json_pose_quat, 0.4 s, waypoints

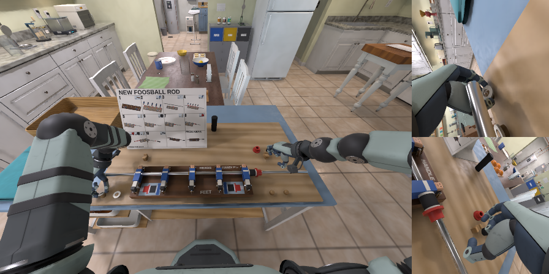R 441 -291 933, -1 0 -100, 94 35 -1, 24, tips 14 14 91, 14 65 92, 5 36 62, -8 34 55. L 356 419 849, -54 -28 -79, 43 -90 3, 21, tips 13 -22 104, 20 -57 106, 5 -56 105, -9 -34 51. Base. Camera 133 -2 1413, 68 -2 -74, -2 -100 0
{"right": {"position": [0.441, -0.291, 0.933], "rotation": [0.002, -0.570, -0.821, 0.004], "gripper": 0.024, "thumb": [0.014, 0.014, 0.091], "index": [0.014, 0.065, 0.092], "middle": [0.005, 0.036, 0.062], "ring": [-0.008, 0.034, 0.055]}, "left": {"position": [0.356, 0.419, 0.849], "rotation": [0.083, 0.924, 0.205, -0.311], "gripper": 0.021, "thumb": [0.013, -0.022, 0.104], "index": [0.020, -0.057, 0.106], "middle": [0.005, -0.056, 0.105], "ring": [-0.009, -0.034, 0.051]}, "base": [0.000, 0.000, 0.000]}

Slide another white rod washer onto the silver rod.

{"left": {"position": [0.356, 0.419, 0.851], "rotation": [0.084, 0.924, 0.205, -0.312], "gripper": 0.007, "thumb": [0.014, -0.032, 0.102], "index": [0.019, -0.052, 0.104], "middle": [0.005, -0.052, 0.103], "ring": [-0.009, -0.035, 0.047]}}
